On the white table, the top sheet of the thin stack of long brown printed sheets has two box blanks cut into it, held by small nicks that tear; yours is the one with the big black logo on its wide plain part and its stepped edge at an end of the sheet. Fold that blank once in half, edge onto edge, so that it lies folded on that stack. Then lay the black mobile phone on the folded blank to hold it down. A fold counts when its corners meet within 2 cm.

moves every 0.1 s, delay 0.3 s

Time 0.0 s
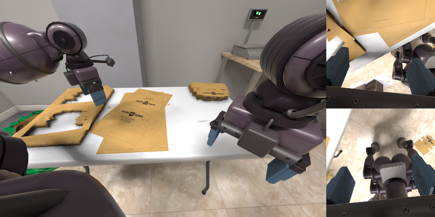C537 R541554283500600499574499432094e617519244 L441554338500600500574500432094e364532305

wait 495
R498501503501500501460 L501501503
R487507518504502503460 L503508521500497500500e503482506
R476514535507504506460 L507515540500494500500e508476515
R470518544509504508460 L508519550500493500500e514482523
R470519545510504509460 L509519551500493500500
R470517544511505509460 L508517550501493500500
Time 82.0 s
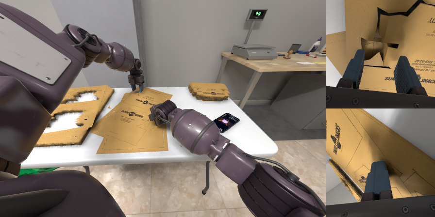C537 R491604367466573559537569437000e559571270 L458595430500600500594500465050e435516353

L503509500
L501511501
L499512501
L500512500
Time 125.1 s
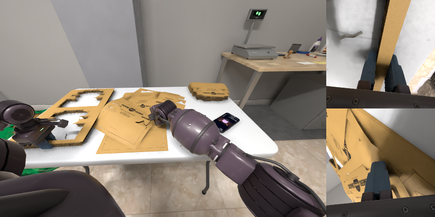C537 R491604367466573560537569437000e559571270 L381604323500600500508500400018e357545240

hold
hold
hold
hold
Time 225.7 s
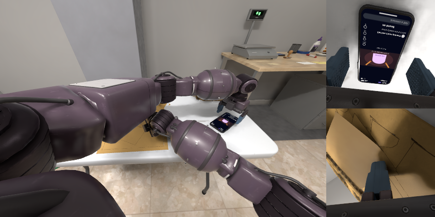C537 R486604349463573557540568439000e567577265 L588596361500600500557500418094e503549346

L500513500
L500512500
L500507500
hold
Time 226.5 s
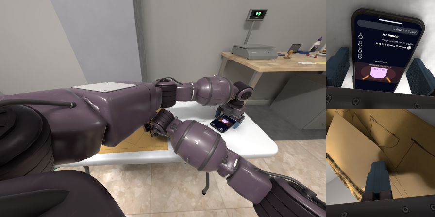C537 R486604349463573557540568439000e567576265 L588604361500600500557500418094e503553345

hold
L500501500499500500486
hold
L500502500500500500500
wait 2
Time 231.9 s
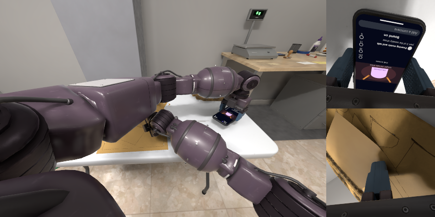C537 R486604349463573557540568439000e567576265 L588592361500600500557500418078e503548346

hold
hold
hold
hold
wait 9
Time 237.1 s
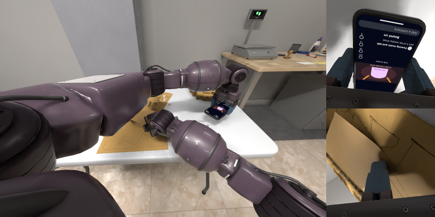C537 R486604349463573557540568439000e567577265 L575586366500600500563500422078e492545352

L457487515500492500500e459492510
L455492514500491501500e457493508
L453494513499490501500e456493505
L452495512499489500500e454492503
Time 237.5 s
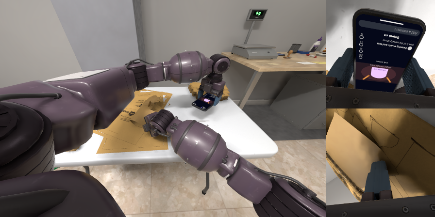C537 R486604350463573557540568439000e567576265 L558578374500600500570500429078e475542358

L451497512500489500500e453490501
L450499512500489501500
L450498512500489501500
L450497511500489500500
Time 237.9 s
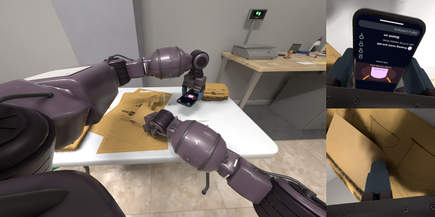C537 R486604349463573557540568439000e567576265 L540576378500600500579499439078e456538361

L451499510500490500500
L452501508499491500500
L452501505499492500500
L453503500500494500500
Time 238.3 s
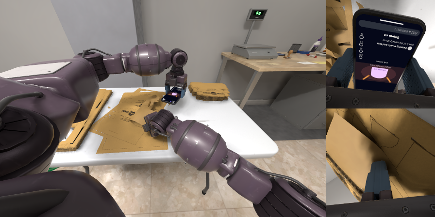C537 R486603349463573557540568439000e567576265 L516575384500600500589500455078e436533359

L454505497500496501500
L458507495499497501500
L463508494499498500500
L475513494500498500500
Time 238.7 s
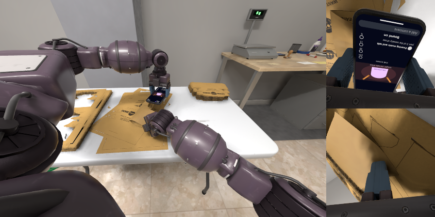C537 R486603349463573557540568439000e567576265 L496577385500600500593500464078e418524353

L488517495
L500522495
L506523495
L508523495
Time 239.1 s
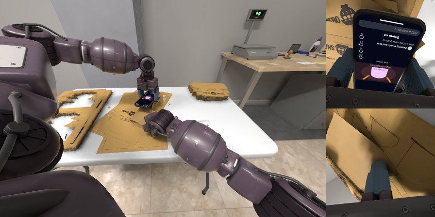C537 R486603350463573557540568439000e567577265 L482582382500600500595500468078e407514346

L508523496
L507520497
L505517497e506506504
L502514498e505505503
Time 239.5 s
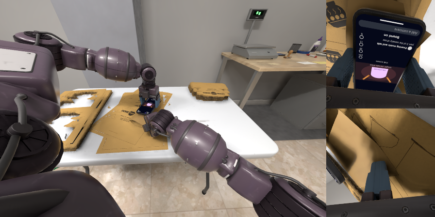C537 R486603349463573557540568439000e567576265 L485592380500600500595500468078e408519348

L501512499
L500514500
L501512500
L501508500
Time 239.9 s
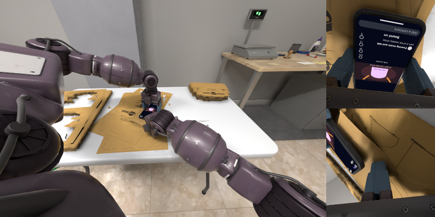C537 R486604349463573557540568439000e567576265 L486599379500600500595500468078e411523350

hold
hold
hold
hold
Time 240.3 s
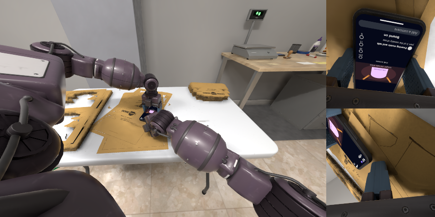C537 R486604349463573557540568439000e567577265 L487602380500600500595500468078e412525350

hold
hold
hold
hold
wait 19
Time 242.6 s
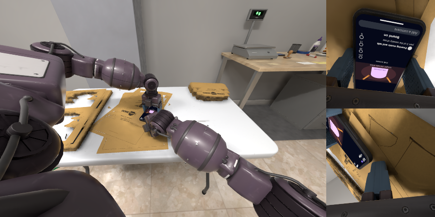C537 R486604349463573557540568439000e567577265 L487602380500600500595501468078e412525350

hold
hold
hold
hold
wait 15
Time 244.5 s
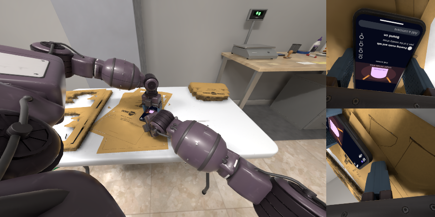C537 R486604349463573557540568439000e567577265 L487602380500600500595501468078e412525350

hold
hold
hold
hold
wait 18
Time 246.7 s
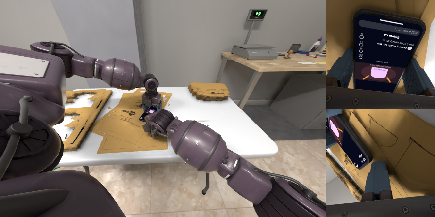C537 R486604349463573557540568439000e567577265 L487602380500600500595501468078e412525350

hold
hold
hold
hold
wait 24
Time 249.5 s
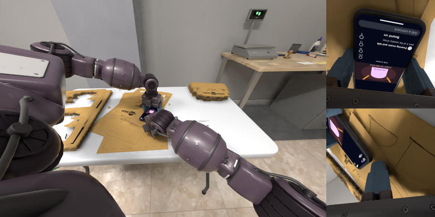C537 R486604349463573557540568439000e567577265 L487602380500600500595501468078e412525350

hold
hold
hold
hold
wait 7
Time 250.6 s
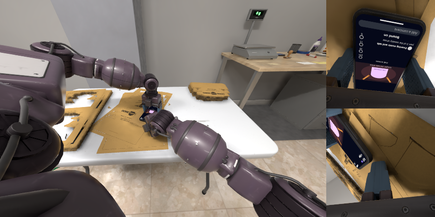C537 R486604349463573557540568439000e567577265 L487602380500600500595501468078e412525350

hold
hold
hold
hold
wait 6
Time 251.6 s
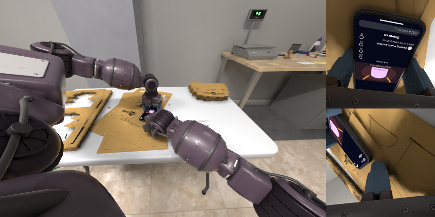C537 R486604349463573557540568439000e567577265 L487602380500600500595501468078e412525350

hold
hold
hold
hold
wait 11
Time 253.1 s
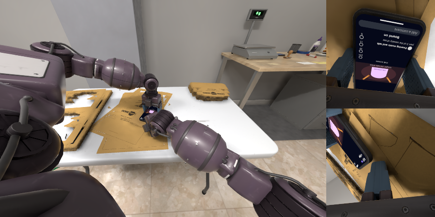C537 R486604349463573557540568439000e567577265 L487602380500600500595501468078e412525350

hold
hold
hold
hold
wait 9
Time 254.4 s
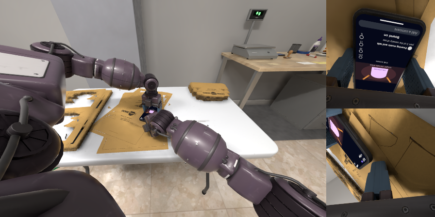C537 R486604349463573557540568439000e567577265 L487602380500600500595501468078e412525350

hold
hold
hold
hold
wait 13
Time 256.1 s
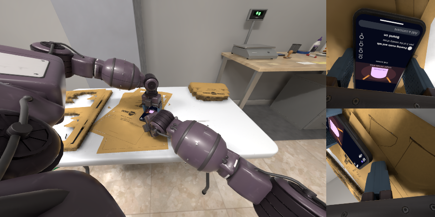C537 R486604349463573557540568439000e567577265 L487602380500600500595501468078e412525350

hold
L500502500499500499512
L500501500
L500501500500500500500
hold
R500497500 L500500499
R500494500 L499498500
R500492500 L500490500
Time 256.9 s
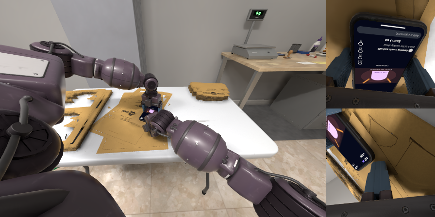C537 R486604349463573557540568439000e567577265 L487602380500600500595500468084e412525350

R501490498 L500481500
R508478488 L498473501
R516468477 L495469502
R526470475 L491462503
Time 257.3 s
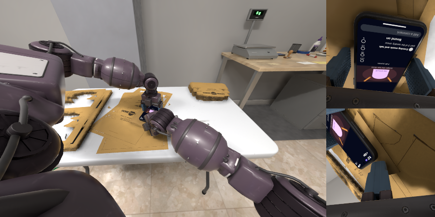C537 R486601349463573557540568439000e567576265 L487600379500600500595500468090e411524350

R532478478500500500500 L483459505500500500504
R537482481 L471470507500497500500
R539484481 L460486507499494500500
R539484481 L452499508499493500500
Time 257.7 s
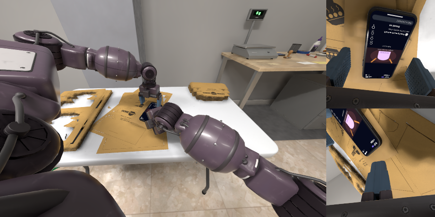C537 R492590342463573557540568439000e577573263 L484587380500600500595500468090e408517347

R539484481 L448504509500493500500
R539483481 L447505509500492501500e488475479
R538483481 L447505509500492501500e489480481
R538484481 L447506509500492500500e491482482
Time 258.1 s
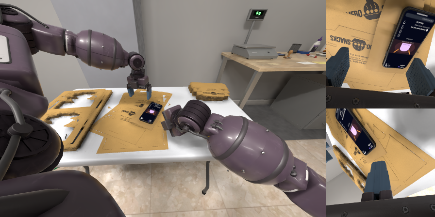C537 R508582333463573558540569439000e592570256 L469579383500600500597499474094e401503338

R539484481 L446505508500492500500
R539484481 L447505508500492500500
R536485483 L447505509500492501500
R522491489 L446506509500492501500
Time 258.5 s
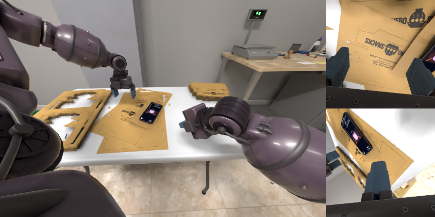C537 R523576326463573558540569439000e606566246 L449581387500600500599500484094e396493330

R508497496 L447506509500492501500
L447506509500492500500
R500500501 L451505508500492500500
L469502504
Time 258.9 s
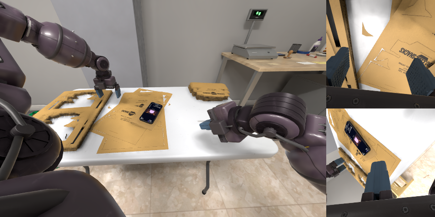C537 R539569318463573558539569439000e616562236 L422583391500600500600500498094e394489325

L489501501
hold
hold
R500500500
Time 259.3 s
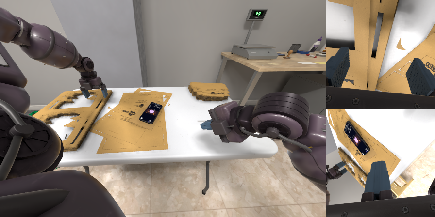C537 R539569318463573557539568439000e616562235 L404585394501600500600499508094e393489324

hold
L500500500
hold
hold
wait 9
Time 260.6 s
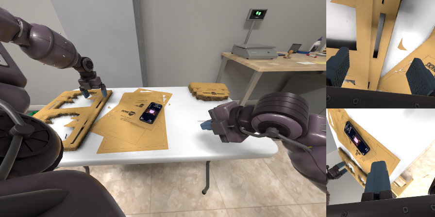C537 R539569318463573557539568439000e616562235 L403585394500600500600500508094e393489324

hold
hold
hold
hold
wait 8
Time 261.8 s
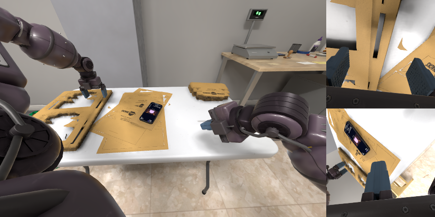C537 R539569318463573557539568439000e616562235 L403585394500600500600500508094e393489324

hold
hold
hold
hold
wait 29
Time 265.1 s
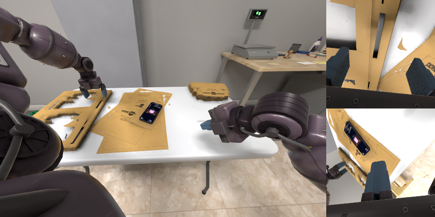C537 R539569318463573557539568439000e616562235 L403585394500600500600500508094e393489324

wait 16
L494513505
L488524510
L488528510
L492524507
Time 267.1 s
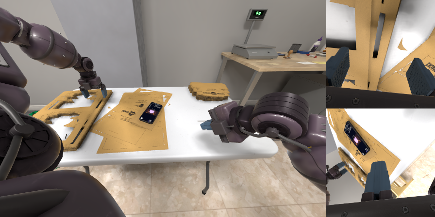C537 R539569318463573557539568439000e616562235 L403585394500600500600500508094e393489324

L496519503
L498518501
L500517499
L501515499
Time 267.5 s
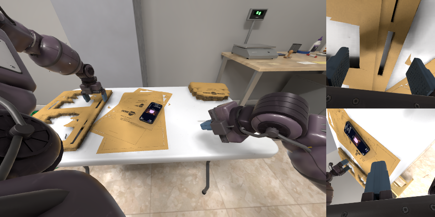C537 R539569318463573557539568439000e616562235 L399595397500600499600500508094e394496330

L504509500
L508504501
L511500501
L511500501
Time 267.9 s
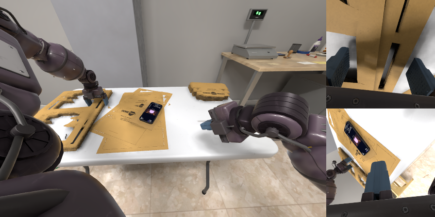C537 R539569318463573557539568439000e616562235 L398602397500600499600500508094e395500333

L511500501
L510500501
L506500501
L502500500
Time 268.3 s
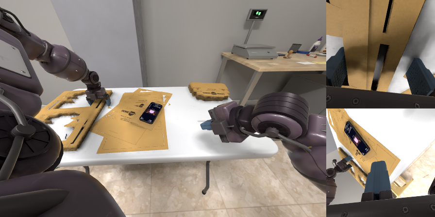C537 R539569318463573557539568439000e616562235 L402604398500600500600500508094e396500334

hold
L500499500500500500486
hold
L500500500
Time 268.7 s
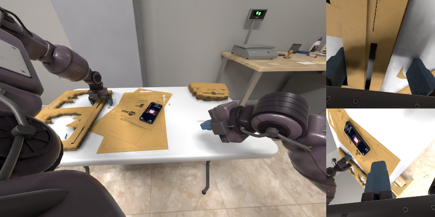C537 R539569318463573557539568439000e616562235 L405604398500600500600500508094e396501334

hold
L500500500500500500486
hold
hold
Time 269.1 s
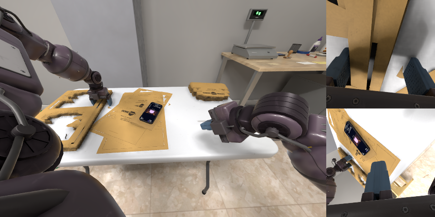C537 R539569318463573557539568439000e616562235 L405604398500600500600500508080e396501334

hold
L500500500500500500486
hold
hold
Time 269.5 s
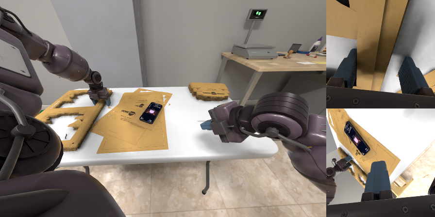C537 R539569318463573557539568439000e616562235 L405604398500600500600500508066e396501334

hold
L500500500500500500486
hold
hold
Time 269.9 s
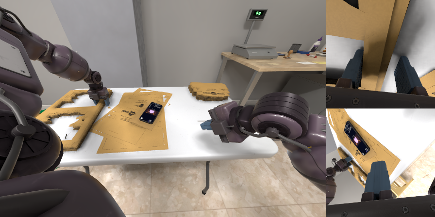C537 R539569318463573557539568439000e616562235 L405604398500600500600500508052e396501334

hold
L500500500500500500488
hold
L500500500500500500492
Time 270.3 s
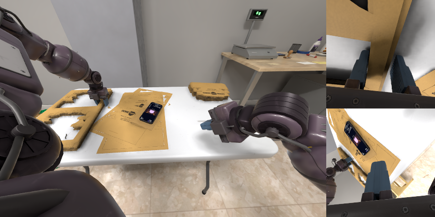C537 R539569318463573557539568439000e616562235 L405604398500600500600500508038e396501334

hold
L500500500
hold
hold
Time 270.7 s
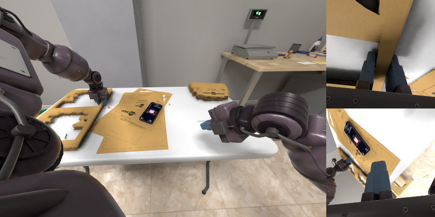C537 R539569318463573557539568439000e616562235 L405604398500600500600500508019e396501334

hold
L500500500500499500540
L500500500500499500540
L500500500500500500540
L500500500500500500540
L500500500500500500540
L500500500500500500529
hold
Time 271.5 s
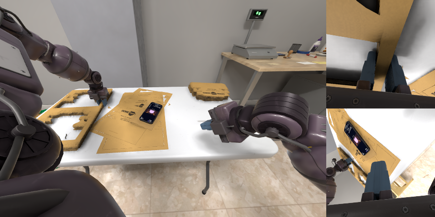C537 R539569318463573557539568439000e616562235 L405604398500600499600500508019e396501334

hold
hold
hold
hold
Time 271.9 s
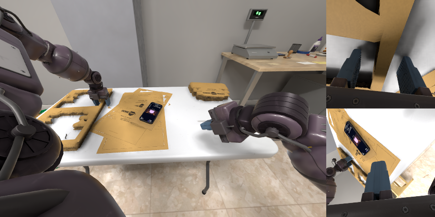C537 R539569318463573557539568439000e616562235 L405604398500600499600500508060e396501334

L500499500
L500491500
L500478500
L500467499500500500520
L501462496e492482482
L501460491
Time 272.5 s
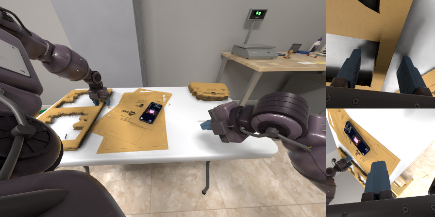C537 R539569318463573557539568439000e616562235 L405602398500600499600500508060e396500333

L501457485
L502455482
L502454481500500500500
L501455481
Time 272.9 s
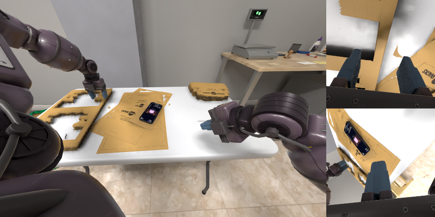C537 R539569318463573557539568439000e616562235 L405589397500600500600500508060e393492326

L501454481
L501464485
L501483493
hold
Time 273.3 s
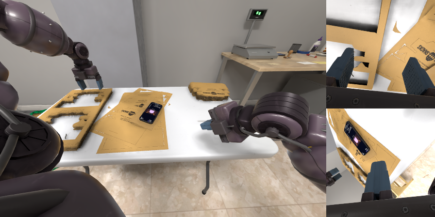C537 R539569318463573557539568439000e616562235 L406569389500600500600500508080e391480313

hold
hold
hold
hold
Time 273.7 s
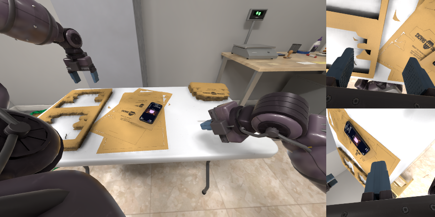C537 R539569318463573557539568439000e616562235 L406557384500600500600500508080e391475307

hold
hold
hold
hold
